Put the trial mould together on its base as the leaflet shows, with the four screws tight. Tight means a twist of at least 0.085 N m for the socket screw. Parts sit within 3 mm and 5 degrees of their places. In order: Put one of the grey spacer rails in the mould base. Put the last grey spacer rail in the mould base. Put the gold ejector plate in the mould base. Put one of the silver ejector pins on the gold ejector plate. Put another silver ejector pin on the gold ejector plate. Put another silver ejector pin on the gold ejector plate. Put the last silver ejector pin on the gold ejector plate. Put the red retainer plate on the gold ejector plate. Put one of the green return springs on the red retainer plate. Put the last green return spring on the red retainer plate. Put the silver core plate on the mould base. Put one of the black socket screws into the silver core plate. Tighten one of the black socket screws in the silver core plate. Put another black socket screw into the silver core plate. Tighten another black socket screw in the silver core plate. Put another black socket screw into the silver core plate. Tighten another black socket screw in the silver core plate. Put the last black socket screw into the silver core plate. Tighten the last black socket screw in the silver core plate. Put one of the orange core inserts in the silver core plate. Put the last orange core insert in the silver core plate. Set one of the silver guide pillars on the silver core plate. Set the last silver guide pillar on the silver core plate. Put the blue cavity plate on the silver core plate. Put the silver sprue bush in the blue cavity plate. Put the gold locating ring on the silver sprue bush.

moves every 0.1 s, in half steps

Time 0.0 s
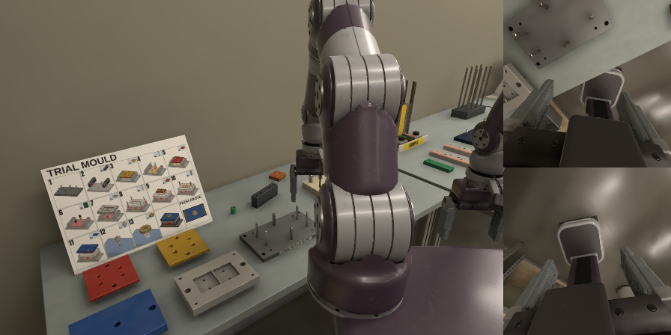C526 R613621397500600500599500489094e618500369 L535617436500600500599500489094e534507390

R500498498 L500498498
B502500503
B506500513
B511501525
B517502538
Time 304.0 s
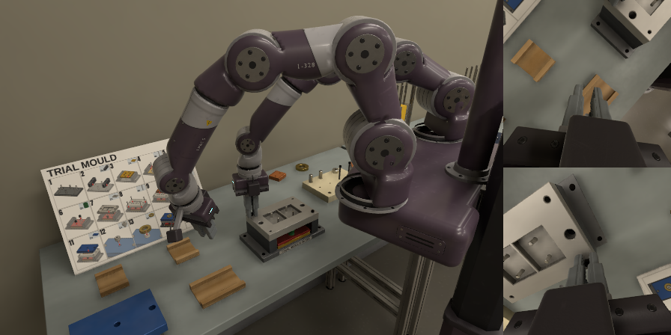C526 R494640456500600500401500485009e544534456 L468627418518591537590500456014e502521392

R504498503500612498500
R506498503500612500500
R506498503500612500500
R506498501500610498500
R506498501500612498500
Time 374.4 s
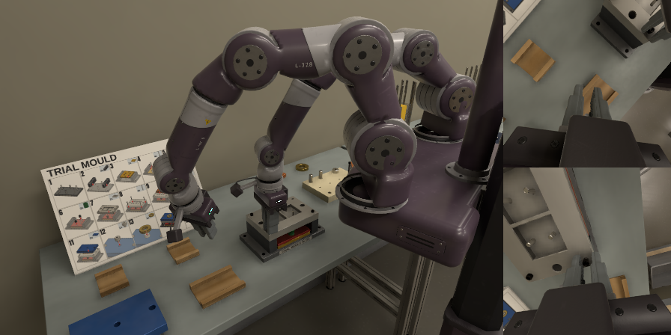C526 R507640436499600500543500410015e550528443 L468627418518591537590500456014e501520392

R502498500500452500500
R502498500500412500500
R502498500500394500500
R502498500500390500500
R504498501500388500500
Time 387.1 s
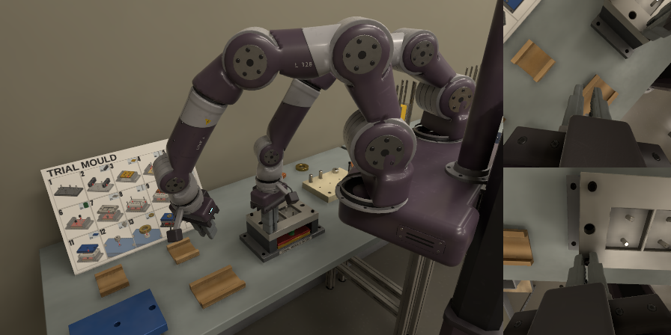C526 R506640436499600500576500565009e550528443 L468627418518591537590500456014e501520392

R504500499498612500500
R502500498498612500500
R502500498498612500500
R502500498500612500500
R502500498500612502500
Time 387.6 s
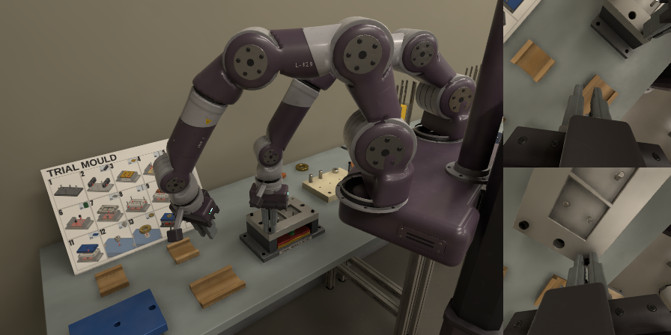C526 R506640436500600500595500469009e549528443 L468627418518591537590500456014e501520392

R502498498500612502500
R502498498500612500500
R502498498498586500506
R502498498500544502500
hold
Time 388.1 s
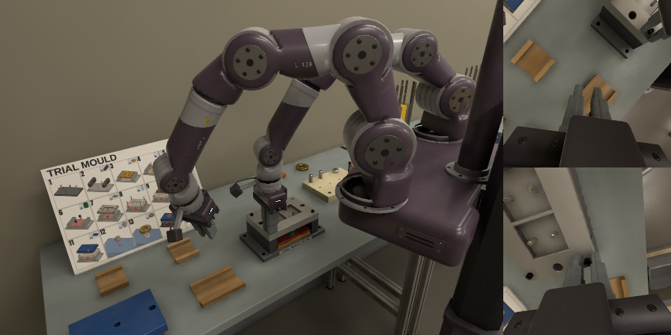C526 R506640436500600500543500410015e550528443 L468627418518591537590500456014e501520392

R502498500500500500500
R502500500500474500500
R504500501500432500500
R504498501500400500500
R502498500500390500500
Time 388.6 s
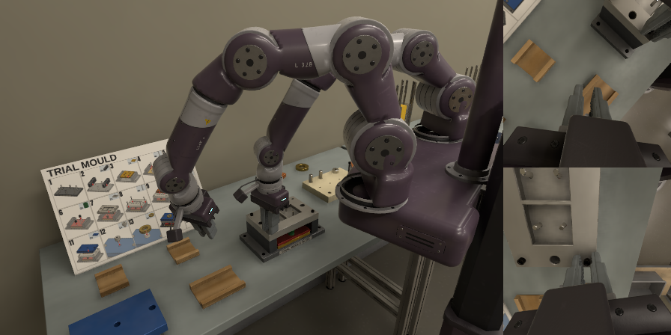C526 R506640436500600500576500435015e550528443 L468627418518591537590500456014e501520392

R502498500500388500500
R502498500500388500500
R502498500500388500500
R504498501500388500500
R504498501500388500500
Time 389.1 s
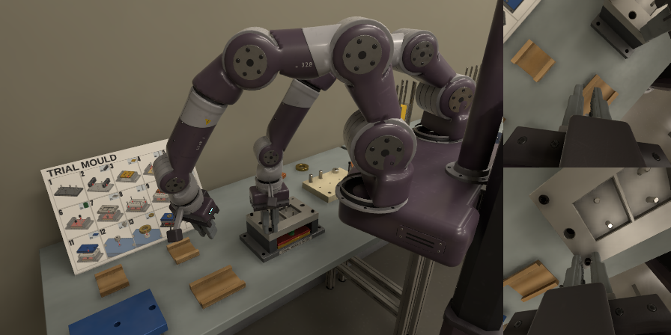C526 R506640436500600500595500531015e550528443 L468627418518591537590500456014e501520392

R502498500500388500500
R502498498500388500500
R502498498500388500500
R504498499500388500500
R504498501500388500500
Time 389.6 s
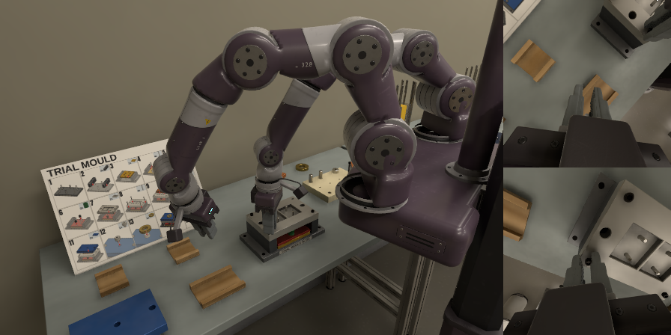C526 R506640436500600500523500597015e550528443 L468627418518591537590500456014e501520392

R504498501500390500500
R502498500500388500500
R502498500502388500500
R502498500502388500500
R504498501500390500500
